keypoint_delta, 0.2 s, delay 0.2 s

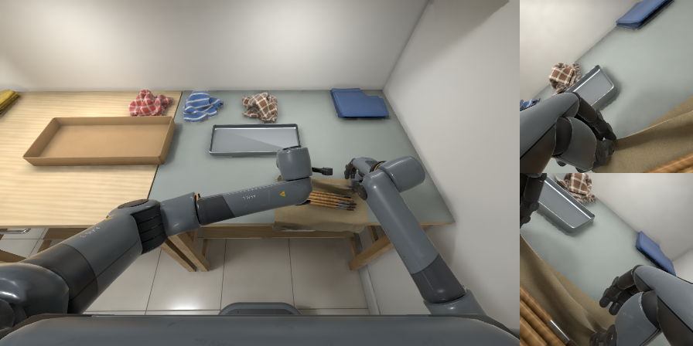R 298 596 388, 0 100 0, 0 0 100, 36, tips 17 21 124, 26 73 125, 6 73 125, -13 40 66. L 97 596 422, 0 100 0, 0 0 -100, 0, tips 18 -48 120, 25 -59 125, 6 -54 123, -14 -43 56. Base. Head 0 54. Camera 628, 0 81 58, 100 0 0

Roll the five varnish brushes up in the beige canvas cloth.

R499511499500500495500500504t500499500i500500500m500500500r500500500 L500500500t504475486i498522491m500513493r500500500
